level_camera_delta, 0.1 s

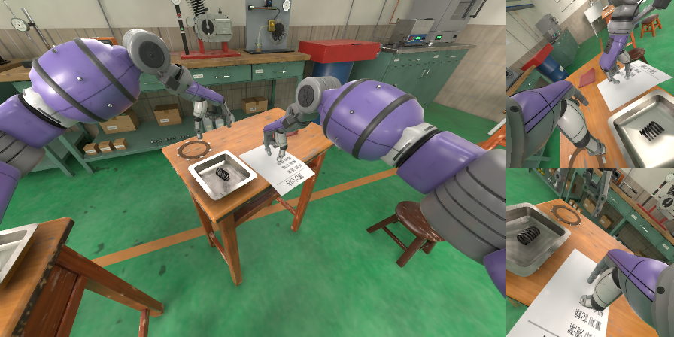R 67 320 424, 4 100 -6, -61 7 79, 15, tips 15 26 124, 15 68 125, 6 44 75, -10 40 67. L -110 241 444, 1 100 1, -77 1 -64, 57, tips 15 2 124, 15 -96 125, 6 -44 74, -10 -40 66. Head 25 42. Camera 1099, 0 66 75, 100 0 0

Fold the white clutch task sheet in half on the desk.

R501509500500500500501t500500501i500500500m500500500r500500500 L500500500500500500499t500500500i500500500r500500500 E500500
